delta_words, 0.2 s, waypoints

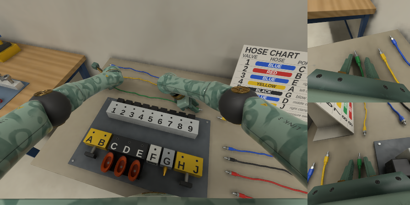R 205 567 396, 70 70 -9, -13 0 -99, 30. L -275 567 557, -49 71 51, 72 0 70, 36. Base. Head 0 53. Camera 583, 0 80 60, 100 0 0

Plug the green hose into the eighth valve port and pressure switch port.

R right 0 tipaway 0 L right 0 tipaway 0 B500500500
